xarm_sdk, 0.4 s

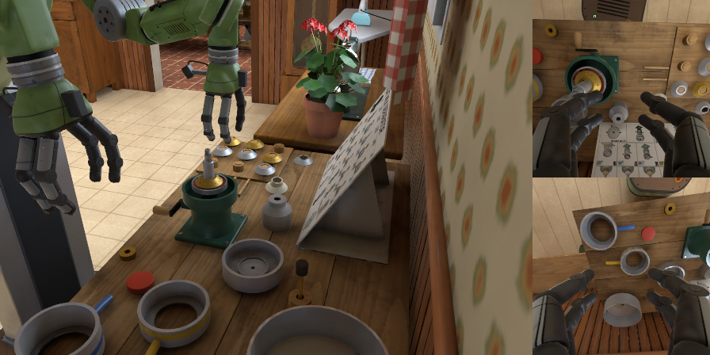R 475 -267 272, 18 1 -98, -6 100 0, 72, tips 18 -44 147, 18 44 147, -18 44 147, -18 -44 147. L 473 127 210, -2 0 -100, -15 99 0, 51, tips 18 33 146, 18 -33 146, -18 -33 147, -18 33 147. Base. Camera 924 -623 574, -37 79 -48, 90 43 1
right.set_servo_cartesian([475.4, -267.4, 271.8, 179.9, 10.2, -176.4])
right.set_gripper_position(482)
right.move_thumb(18.4, -43.6, 146.8)
right.move_index(18.4, 43.9, 146.6)
right.move_middle(-18.4, 43.9, 146.6)
right.move_ring(-18.4, -43.8, 146.8)
left.set_servo_cartesian([472.6, 127.3, 209.8, 179.8, -1.0, -171.5])
left.set_gripper_position(341)
left.move_thumb(18.4, 33.2, 146.1)
left.move_index(18.4, -33.4, 146.2)
left.move_middle(-18.4, -33.4, 146.7)
left.move_ring(-18.4, 33.4, 146.6)
base.move(0.0, 0.0, 0.0)

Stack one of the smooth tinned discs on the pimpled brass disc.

right.set_servo_cartesian([475.5, -267.2, 271.8, 180.0, 10.1, -176.4])
right.set_gripper_position(483)
right.move_thumb(18.4, -43.8, 146.8)
right.move_index(18.4, 43.8, 147.1)
right.move_middle(-18.4, 43.8, 147.1)
right.move_ring(-18.4, -44.1, 147.1)
left.set_servo_cartesian([472.1, 208.9, 151.4, 179.7, -0.5, -171.5])
left.move_thumb(18.4, 33.0, 146.1)
left.move_index(18.4, -33.7, 146.2)
left.move_middle(-18.4, -33.0, 146.7)
left.move_ring(-18.4, 33.6, 146.6)
base.move(0.0, 0.3, 0.0)
